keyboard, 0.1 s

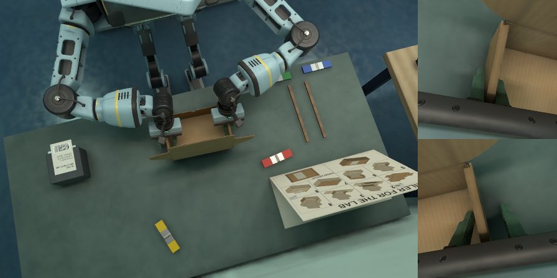R -147 1161 221, -2 89 -46, -98 -12 -18, 46. L 85 1160 274, 9 89 -44, -98 -1 -21, 10. Base. Camera 1986, 1 98 21, 100 -1 0

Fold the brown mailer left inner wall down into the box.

L> f1 x2
